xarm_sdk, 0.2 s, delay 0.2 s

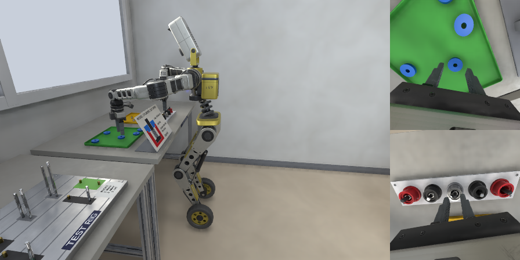R 277 -42 79, 0 0 -100, -14 99 0, 26. L 415 400 49, 0 0 -100, -70 71 0, 52. Base. Camera -151 1414 449, 12 -93 -34, -99 -13 0
right.set_servo_cartesian([277.1, -42.5, 78.5, -179.9, -0.1, -172.1])
right.set_gripper_position(198)
left.set_servo_cartesian([415.2, 400.1, 49.1, 180.0, -0.1, -135.3])
left.set_gripper_position(404)
base.move(0.0, 0.0, 0.0)

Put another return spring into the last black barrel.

right.set_servo_cartesian([304.7, -36.0, 82.6, -179.9, -0.1, -171.6])
left.set_servo_cartesian([415.2, 400.1, 49.3, 180.0, -0.1, -135.3])
